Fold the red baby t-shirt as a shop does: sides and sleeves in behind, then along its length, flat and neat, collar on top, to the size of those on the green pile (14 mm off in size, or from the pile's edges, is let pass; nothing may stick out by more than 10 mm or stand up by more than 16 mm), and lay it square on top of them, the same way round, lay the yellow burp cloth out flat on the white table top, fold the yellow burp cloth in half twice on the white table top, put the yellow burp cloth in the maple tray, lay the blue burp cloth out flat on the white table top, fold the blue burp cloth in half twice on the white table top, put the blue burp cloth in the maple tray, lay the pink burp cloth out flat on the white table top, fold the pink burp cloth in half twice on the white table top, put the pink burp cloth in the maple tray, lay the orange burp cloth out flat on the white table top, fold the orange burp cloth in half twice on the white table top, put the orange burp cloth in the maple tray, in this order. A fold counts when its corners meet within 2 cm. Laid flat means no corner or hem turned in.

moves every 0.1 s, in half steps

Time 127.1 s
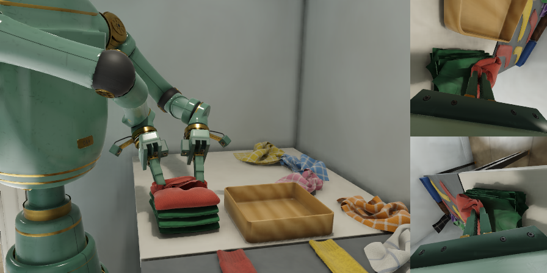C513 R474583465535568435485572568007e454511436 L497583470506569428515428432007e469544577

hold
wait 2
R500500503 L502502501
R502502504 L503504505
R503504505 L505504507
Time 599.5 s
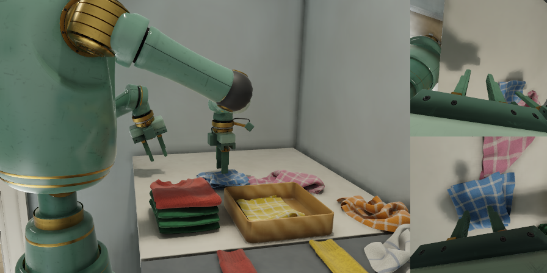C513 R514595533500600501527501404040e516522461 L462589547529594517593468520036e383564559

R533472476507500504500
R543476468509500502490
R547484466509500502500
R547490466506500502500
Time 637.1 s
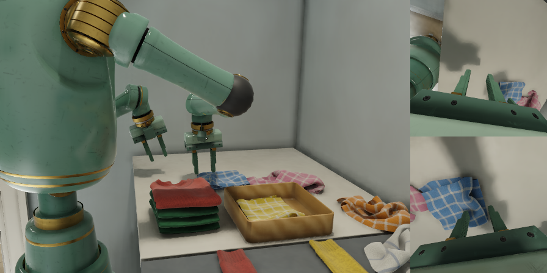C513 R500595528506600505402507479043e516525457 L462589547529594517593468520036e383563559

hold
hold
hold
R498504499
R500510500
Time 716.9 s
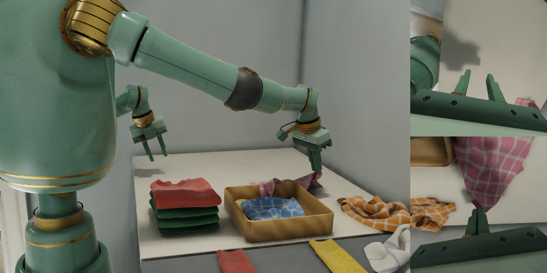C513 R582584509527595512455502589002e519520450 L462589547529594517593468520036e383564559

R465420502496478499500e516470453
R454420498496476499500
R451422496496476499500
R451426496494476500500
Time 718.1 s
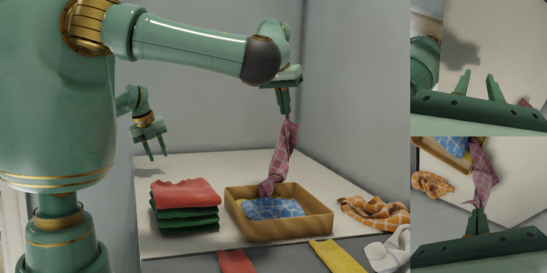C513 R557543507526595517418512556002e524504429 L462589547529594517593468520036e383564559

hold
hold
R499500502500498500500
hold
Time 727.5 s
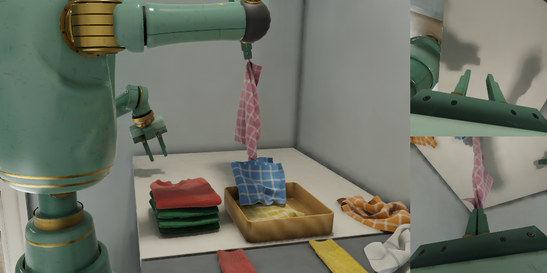C513 R533507541521594526402519507002e524484461 L462589547529594517593468520036e383564559

R500514528501496498500
R498512527501496498500
R498512521
R497510516501498498500
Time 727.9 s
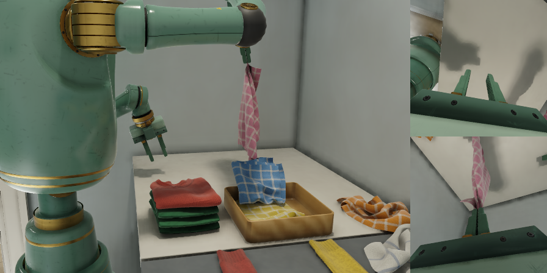C513 R533510547521594526402520505002e522486466 L462589547529594517593468520036e383564559

R498504509503498500500
hold
hold
hold
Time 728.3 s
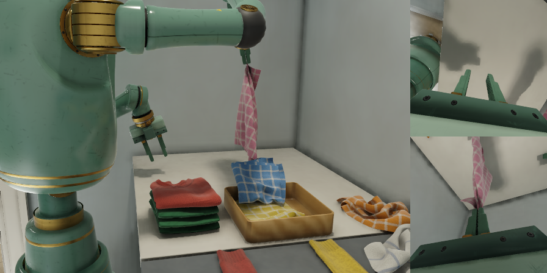C513 R533511548521594528402520504002e522487467 L462589547529594517593468520036e383564559

hold
hold
hold
hold
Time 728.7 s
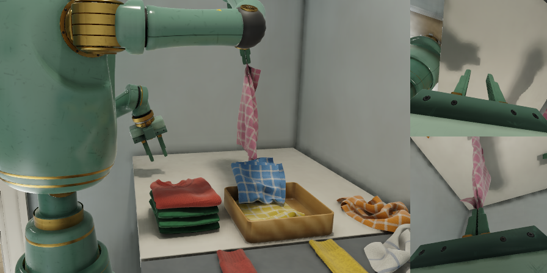C513 R533511548521594528402520504002e522487467 L462589547529594517593468520036e383564559

hold
hold
hold
hold
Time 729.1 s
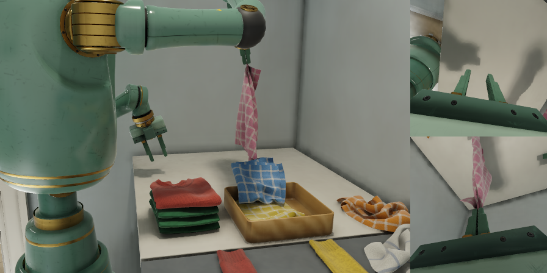C513 R533511548521594528402520504002e522487467 L462589547529594517593468520036e383564559

hold
hold
hold
R499502510498498499500
R500504518500496497500
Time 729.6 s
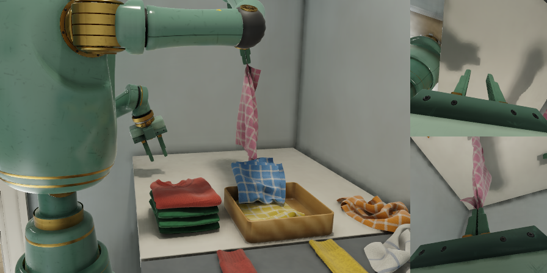C513 R533511549521594527402521504002e522487468 L462589547529594517593468520036e383564559

R499504523503496497500
R499504526503494497500
R500506528503494497500
R501508530503494497500
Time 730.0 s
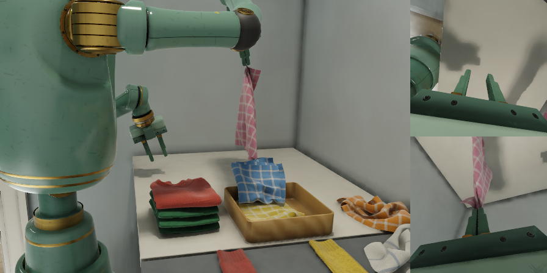C513 R533512554522593529403522501002e520489472 L462589547529594517593468520036e383564559

R501510533501494496500
R500510534503494497500
R498512533503494497500
R498514533504494495500
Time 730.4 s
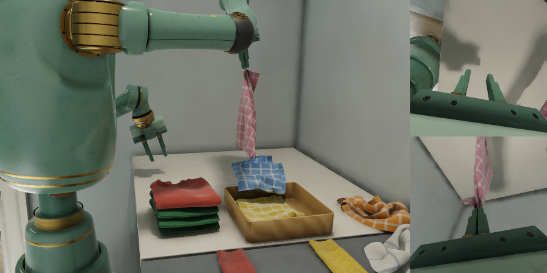C513 R533515561522593531403524497002e517491478 L462589547529594517593468520036e383564559

R500516537504494495500
R502518535503496497500
R500522534504496498500
R497524534505496497500
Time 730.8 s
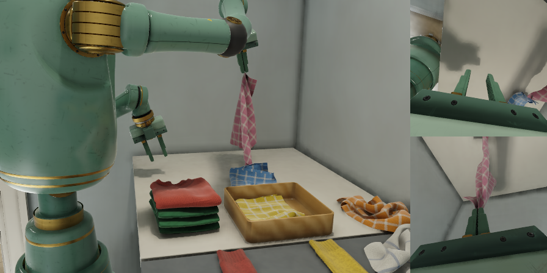C513 R534520570523591534404526493002e513493484 L462589547529594517593468520036e383564559

R497524531505496497500
R495526527503496497500
R493526523501496498500
R493526520501496498500
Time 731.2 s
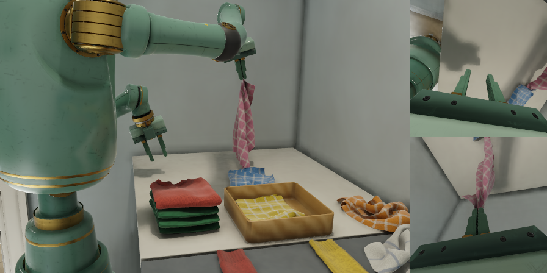C513 R533526577523590536405528491002e510496488 L462589547529594517593468520036e383564559

R493526518500496497500
R494526516500496497500
R493524515
R492524512500498500500
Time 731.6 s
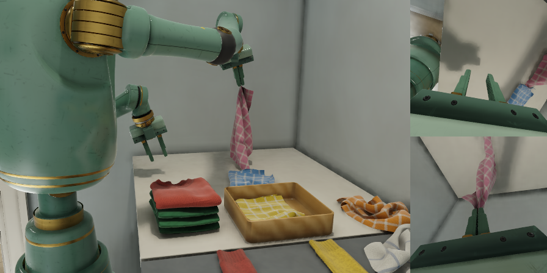C513 R532531580523590537405529488002e507498491 L462589547529594517593468520036e383564559

R494522508498496499500
R493518505
hold
R497502500
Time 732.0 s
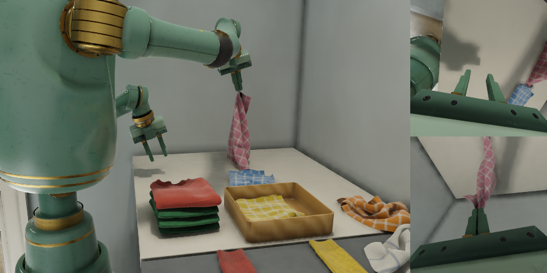C513 R530535582523590536406530486002e506500492 L462589547529594517593468520036e383564559

hold
hold
hold
hold
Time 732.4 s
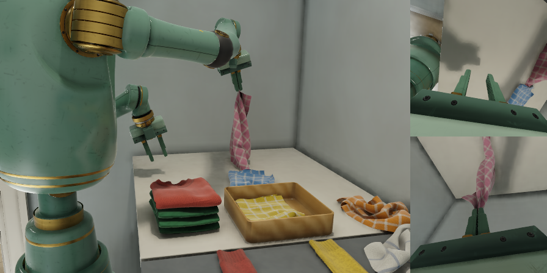C513 R530536582523590536406530486002e506500492 L462589547529594517593468520036e383564559

hold
hold
hold
hold
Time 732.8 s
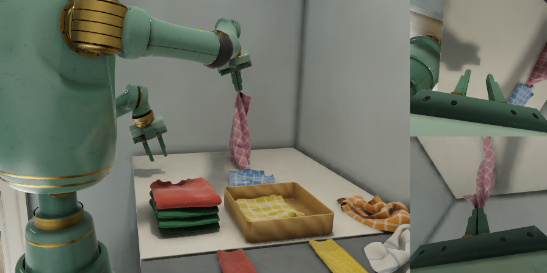C513 R530536582523590536406530486002e506500492 L462589547529594517593468520036e383564559

hold
hold
hold
hold
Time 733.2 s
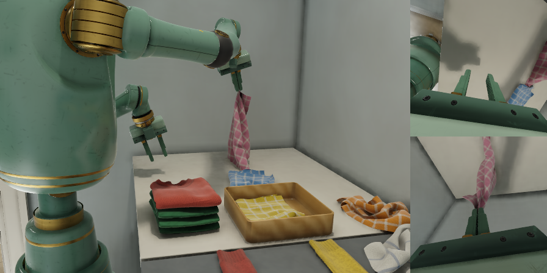C513 R530536582523590536406530486002e506500492 L462589547529594517593468520036e383564559

hold
hold
hold
hold
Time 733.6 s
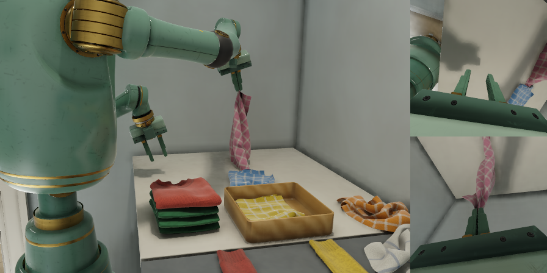C513 R530536582523590536406530486002e506500492 L462589547529594517593468520036e383564559

hold
hold
hold
R498492490498494499500
R497488479495486496500
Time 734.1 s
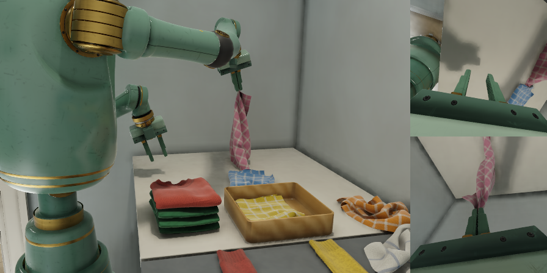C513 R530535582523590536406530486002e507500491 L462589547529594517593468520036e383564559

R496486473494482495500
R495484472494482495500
R493482471493482496500
R495480469491480495500
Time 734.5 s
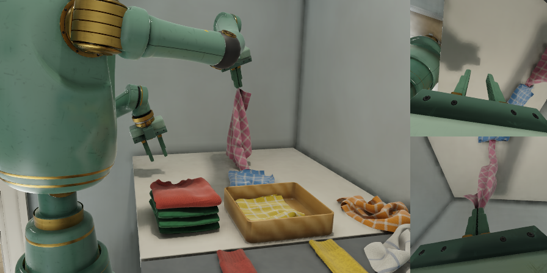C513 R529532575522591535410533471002e511500486 L462589547529594517593468520036e383564559

R493480468491478495500
R489482467491476495500
R489482467490474494500
R490482465490474494500
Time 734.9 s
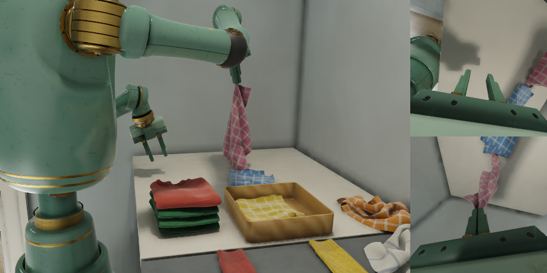C513 R527528568520592533419534453002e514499481 L462589547529594517593468520036e383564559

R489486467490474494500
R489490467488472492500
R490494468490470494500
R490494468491470495500
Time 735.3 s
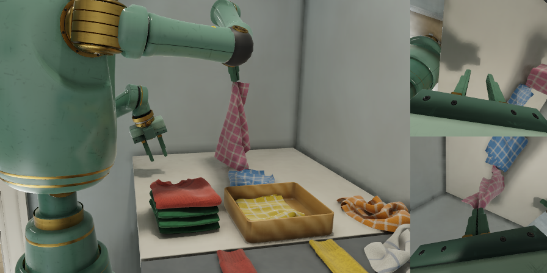C513 R525525561518594530433534434002e517498476 L462589547529594517593468520036e383564559

R490494468492468494500
R489494470492468494500
R489496470491468492500
R490496471491466492500
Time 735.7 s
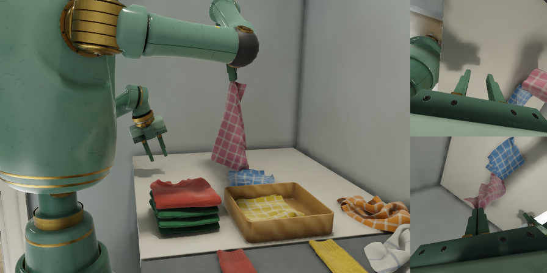C513 R523524554516594529453533418002e520498471 L462589547529594517593468520036e383564559

R493496471491466492500
R492496472491466495500
R492496472491466495500e504506485
R489496473491466492500e503506487
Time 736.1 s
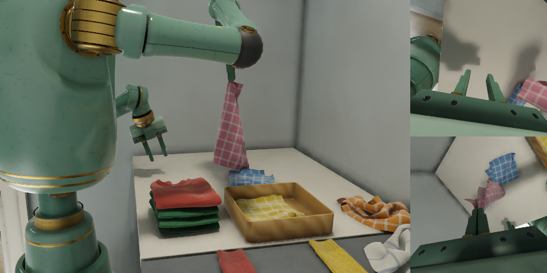C513 R521524548514595526478529407002e521499467 L462589547529594517593468520036e383564559

R488498474491466492500
R488496474491466492500
R488498474492466494500
R488498474492466494500
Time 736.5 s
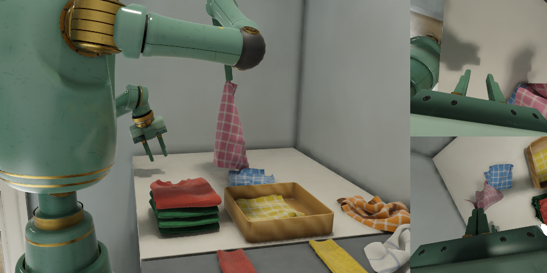C513 R519523542513596524505524403002e522499463 L462589547529594517593468520036e383563559

R486498473491466492500
R485498474491468492500
R482500475492468494500
R479502475493468496500
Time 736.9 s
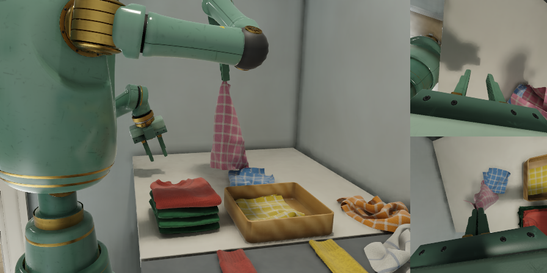C513 R516523537513597522528517406002e523499460 L462589547529594517593468520036e383563559

R481504476493468496500
R481506476493468496500
R477508478493468499500e501514490
R477510478494470498500e499516492
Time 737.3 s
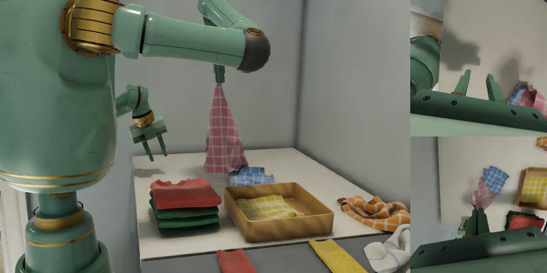C513 R511525531510598519553511416002e524501457 L462589547529594517593468520036e383564559

R478512479493472496500e500512494
R478512479493472496500e501510493
R477514481494472498500
R477514481494474498500
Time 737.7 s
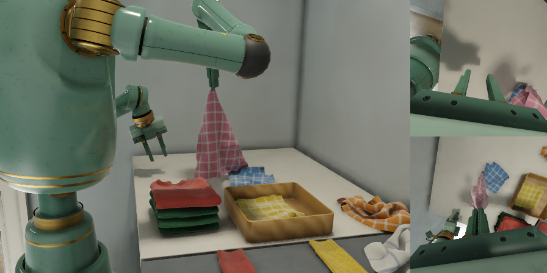C513 R506528527509598517571506429002e524504456 L462589547529594517593468520036e383564559

R479512482494476498500
R480512483494478498500
R480512483496480499500
R482512485496480499500e502496491
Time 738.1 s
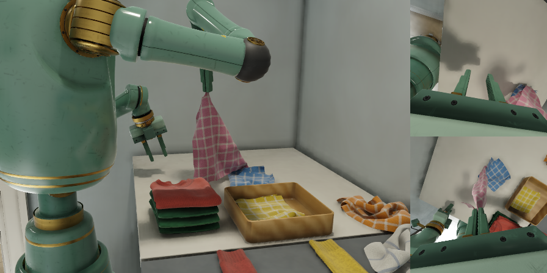C513 R502531523508599514582502442002e524505454 L462589547529594517593468520036e383564559

R482510487496482499500e502492494
R484508491496484499500
R490506494
hold
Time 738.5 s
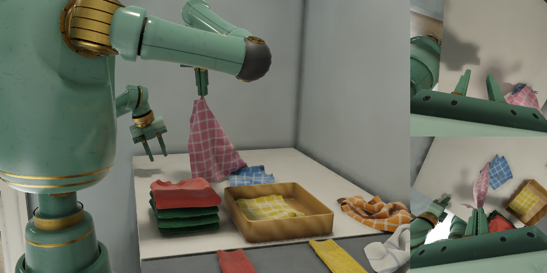C513 R499533521507599512588500452002e524505453 L462589547529594517593468520036e383564559

hold
hold
hold
hold
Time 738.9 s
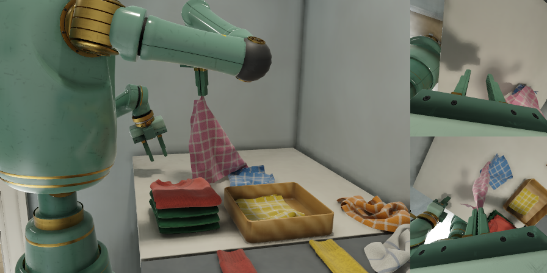C513 R499533521507599512587500452002e524505453 L462589547529594517593468520036e383564559

hold
hold
hold
hold
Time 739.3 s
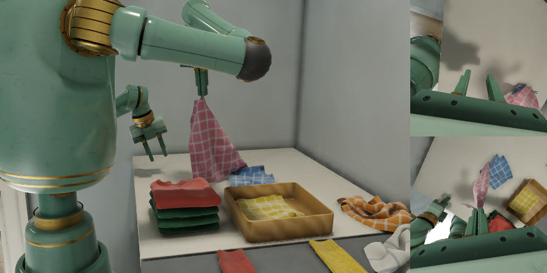C513 R499533521507599512587500452002e524505453 L462589547529594517593468520036e383564559

hold
hold
hold
R493510505
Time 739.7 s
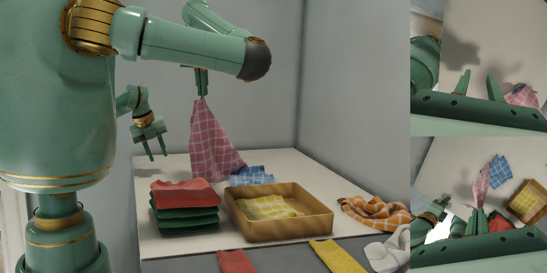C513 R498533521507599512587500451002e524505453 L462589547529594517593468520036e383564559

R488522511502502501500
R484530516503504503500
R481534516
R480536517502504501500
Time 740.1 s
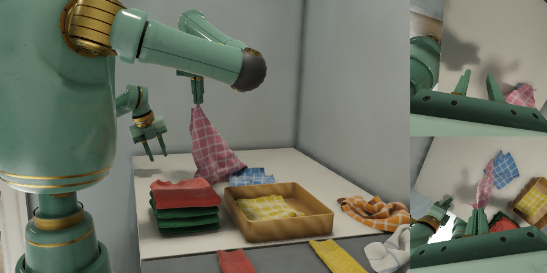C513 R495540524506599513586502450002e522510456 L462589547529594517593468520036e383564559

R479538522502504504500
R478542523502504504500
R479544524503506503500
R481546529503506503500e472552518
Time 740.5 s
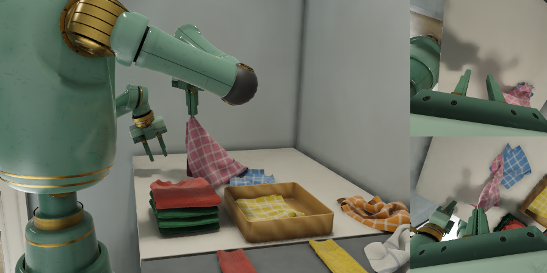C513 R491550530504599514584505446002e518519460 L462589547529594517593468520036e383564559

R483548533502506504500
R486550535503510505500
R487550537504514508500
R487552537504516508500
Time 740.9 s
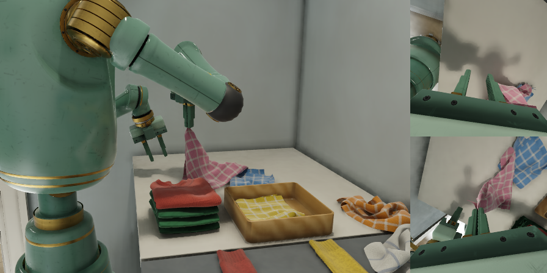C513 R487561538499599515578510439002e511529464 L462589547529594517593468520036e383564559

R487552537504516508500
R486554538504518508500e457544516
R488554539502518510500e456540518
R491550539502518510500e459532518
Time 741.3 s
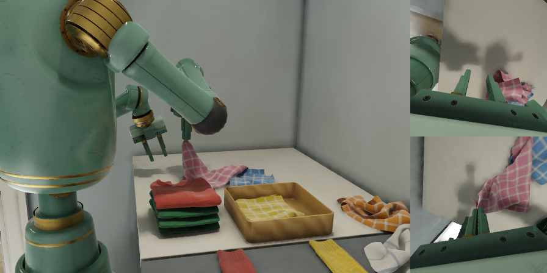C513 R485573547494599516569516429002e502538469 L462589547529594517593468520036e383564559

R492548540504518508500
R491546542504516508500
R491544542504516508500
R491542542504514508500
